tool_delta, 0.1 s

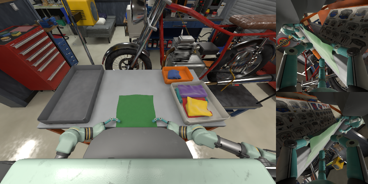R 101 592 180, -84 47 29, -44 -88 15, 54, tips 0 -35 147, 30 17 147, -31 17 147. L -123 592 178, 82 47 32, -44 88 -17, 56, tips 0 34 147, 32 -19 147, -32 -18 147. Base. Head 0 52. Camera 1490, 0 79 62, 100 0 0

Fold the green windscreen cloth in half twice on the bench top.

R500500500500500500493t500501500i499500500m502499500 L500500500500500500491t500497500i496502500m503502500 B500500500 E500500
